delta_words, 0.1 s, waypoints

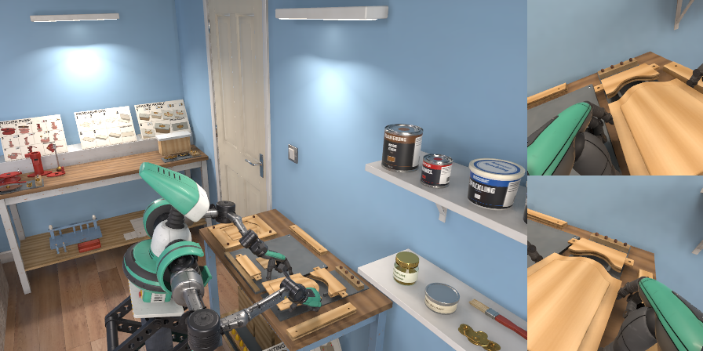R 129 1044 1239, -16 93 34, 91 0 42, 63, tips 18 -10 124, 16 94 126, 6 43 75, -10 40 66, -21 39 60. L 48 1043 1410, 16 93 -33, -90 0 -43, 62, tips 16 8 123, 16 -94 127, 6 -44 74, -10 -40 66, -22 -39 59. Base. Camera 1089, -1 38 93, 100 2 0

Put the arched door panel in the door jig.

R left 2 up 8 away 2 tipnear 1 close 1t500499500i502499500m500500500r500500500l500500500 L up 8 near 2 tipaway 0 close 2t503499500i502500500m500500500r500500500l500500500 B500500500
